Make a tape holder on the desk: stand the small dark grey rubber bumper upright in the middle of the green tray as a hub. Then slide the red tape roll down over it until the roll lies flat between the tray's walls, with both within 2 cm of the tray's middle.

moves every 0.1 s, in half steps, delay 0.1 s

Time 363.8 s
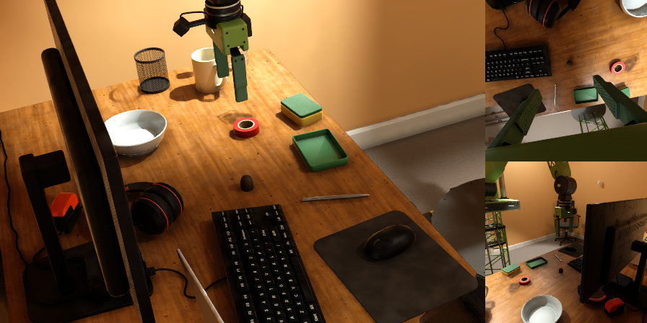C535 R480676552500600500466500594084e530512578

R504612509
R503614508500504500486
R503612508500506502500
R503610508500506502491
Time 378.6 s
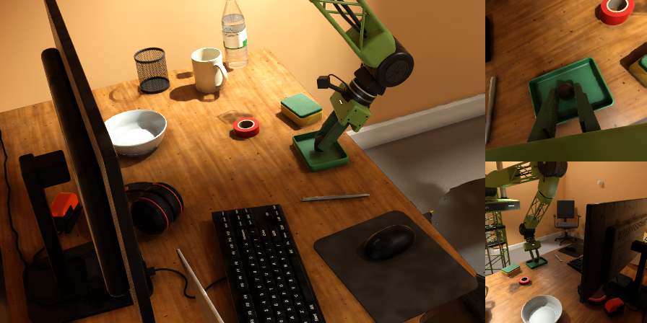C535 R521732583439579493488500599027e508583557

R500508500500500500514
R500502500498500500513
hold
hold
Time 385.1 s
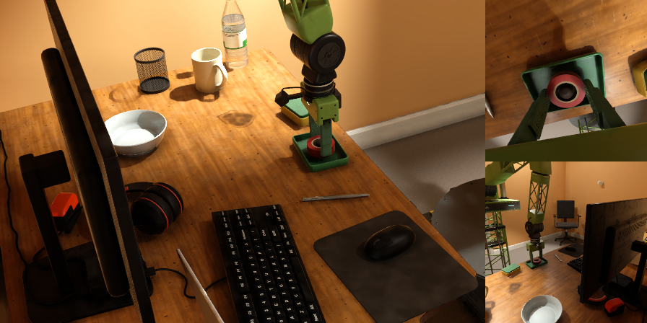C535 R523732583500600500474500597059e506555575

R500508500
hold
hold
R500502500500500500518
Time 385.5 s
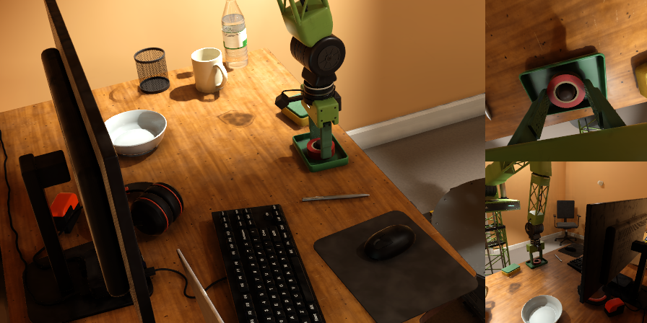C535 R523733583500600500474500597059e506556575

hold
hold
hold
R500486500
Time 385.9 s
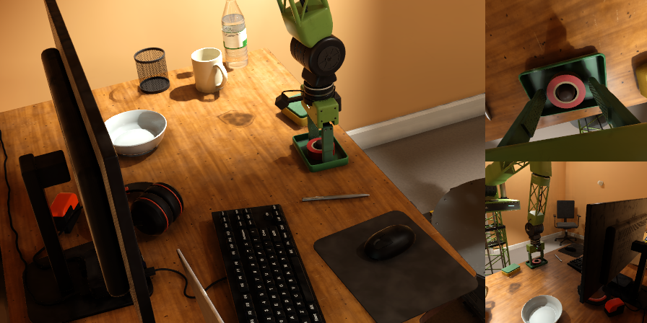C535 R523733583500600500474500597077e506556575

R500464500
R500438500
R500420500
R500416500
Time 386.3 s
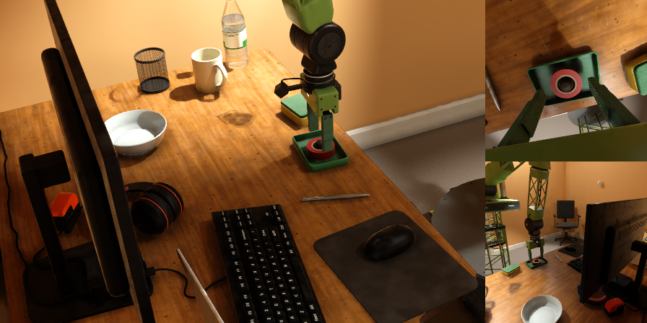C535 R523721583500600500474500597077e510543577

R500424500
R500438500
R500452500
R500468500
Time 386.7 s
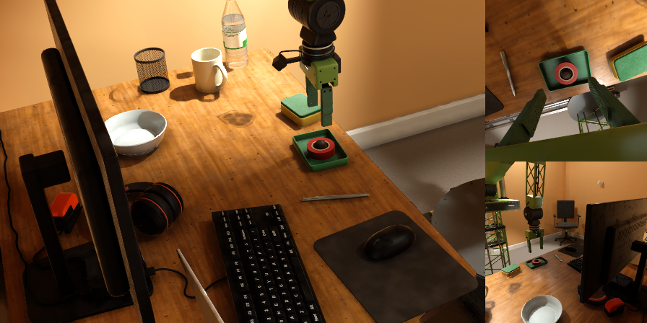C535 R523707583500600500474500597077e517529580

R500486500
hold
R500500500
hold
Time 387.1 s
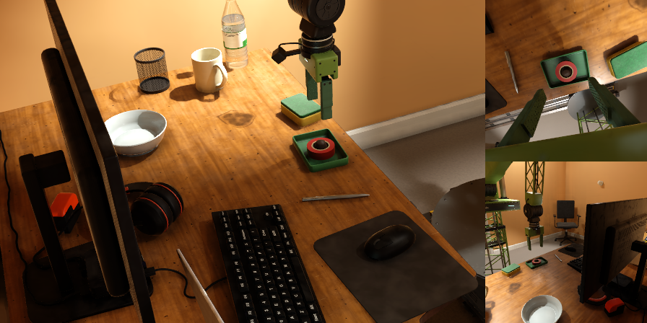C535 R523706583500600500474500597077e518527581

hold
hold
hold
hold
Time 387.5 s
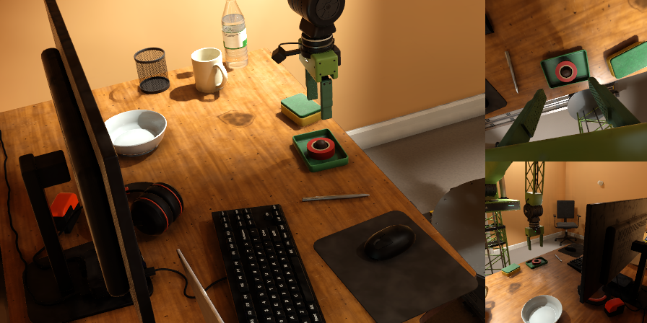C535 R523706583500600500474500597077e518527581

hold
hold
hold
hold
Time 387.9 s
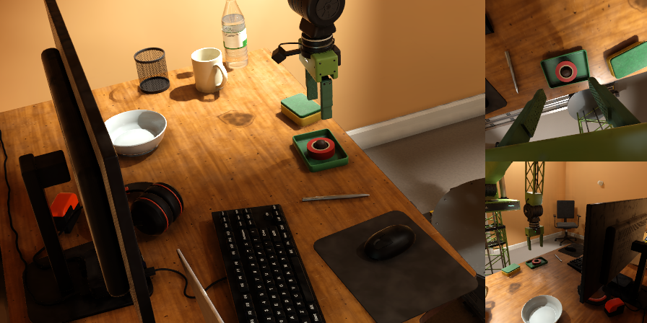C535 R523706583500600500474500597077e518527581

done
